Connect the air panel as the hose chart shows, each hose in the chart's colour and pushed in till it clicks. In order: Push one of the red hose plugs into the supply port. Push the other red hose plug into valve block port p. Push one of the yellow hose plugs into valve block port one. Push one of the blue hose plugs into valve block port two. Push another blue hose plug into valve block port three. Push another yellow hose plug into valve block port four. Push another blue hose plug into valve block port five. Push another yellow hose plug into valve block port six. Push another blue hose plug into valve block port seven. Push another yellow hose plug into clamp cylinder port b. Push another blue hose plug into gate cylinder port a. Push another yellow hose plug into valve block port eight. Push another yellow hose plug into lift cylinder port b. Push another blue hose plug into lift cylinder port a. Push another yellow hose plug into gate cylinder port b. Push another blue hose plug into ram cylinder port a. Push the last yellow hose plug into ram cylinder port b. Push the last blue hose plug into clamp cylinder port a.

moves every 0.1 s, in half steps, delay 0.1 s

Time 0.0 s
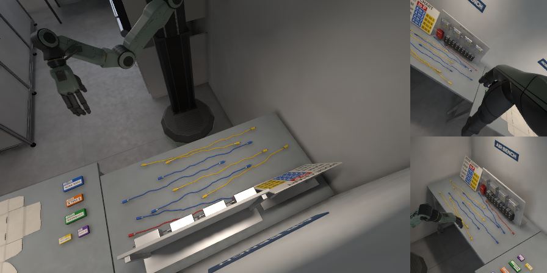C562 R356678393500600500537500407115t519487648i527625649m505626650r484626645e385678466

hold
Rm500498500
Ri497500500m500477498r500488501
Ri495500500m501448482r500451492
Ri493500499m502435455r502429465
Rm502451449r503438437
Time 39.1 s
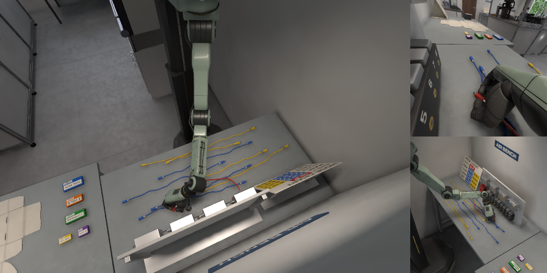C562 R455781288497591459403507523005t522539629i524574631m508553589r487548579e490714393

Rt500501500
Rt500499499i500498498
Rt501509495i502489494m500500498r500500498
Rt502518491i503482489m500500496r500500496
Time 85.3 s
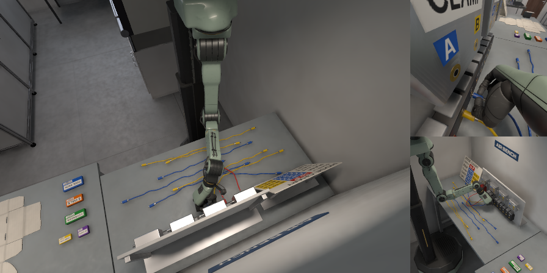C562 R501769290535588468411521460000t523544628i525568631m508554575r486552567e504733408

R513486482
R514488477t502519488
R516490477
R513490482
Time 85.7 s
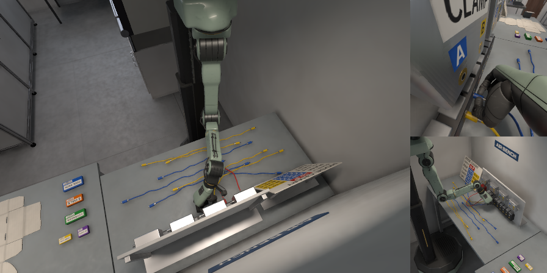C562 R502768288535588468411521461000t522544628i524569631m508554575r486552567e504732406

R512488486
R505490493
R500492502
R497494507
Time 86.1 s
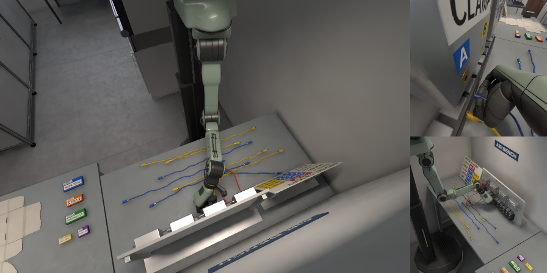C562 R502768288535588468411521461000t520545627i524570631m508554575r486552567e504732406

R495494509
hold
hold
Rt503518489i504480486
Rt501509495i502490494
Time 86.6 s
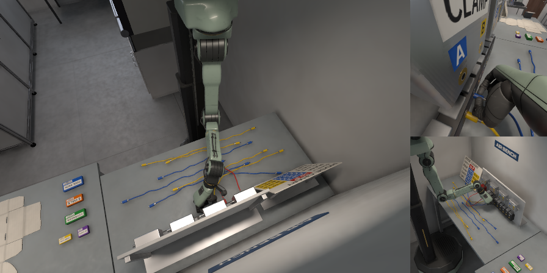C562 R502768288535588468411521460000t522544628i525569631m508554575r486552567e504733407

Rt500499500i500499500
Ri500501500
Rt500499500
Rt500499500i500501500
Rt500498500i500502500
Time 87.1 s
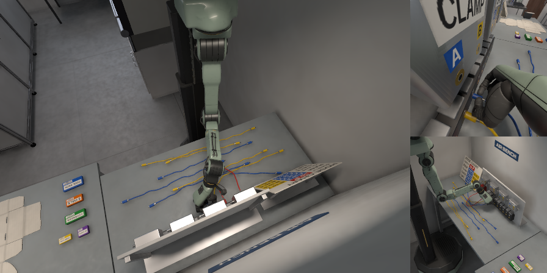C562 R502767289535588468411521460000t522543628i525571632m508554575r486552567e504733407

Rt500496500i499504500
Rt500497500
Ri499502499m500499506r500498505
Ri500500499m500499507r500496508
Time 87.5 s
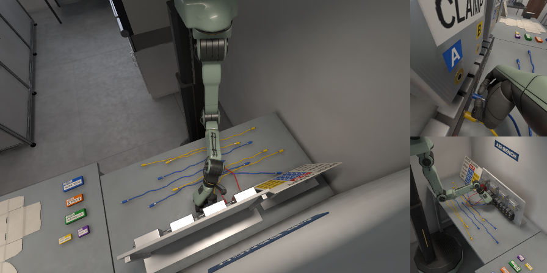C562 R502767289535588468411521460005t522540628i524574632m508554575r486552567e504733407

R496492503t500499501m499501509r500497509
R491480508m499500507r500498508
R485472521m500500506
R481468534m500500503r500500503
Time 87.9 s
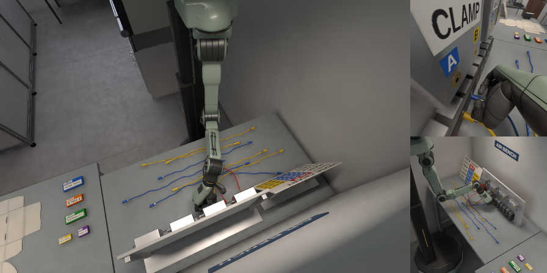C562 R501765290535588467411521460006t522539629i524574631m508554584r487548576e504733408

R471472545m500500502
R458476554500502500500m500500502r500500501
R448484543502512502500
R442494520503526504500
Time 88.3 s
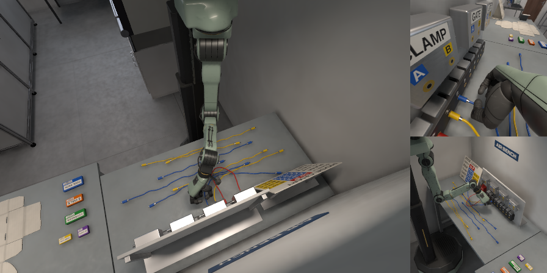C562 R494759300535588467411521460006t522539629i524574631m508553588r487548579e503734415

R438502502503536504500
R434506493503538504500
R431506489503538506500
R431506487503536506500
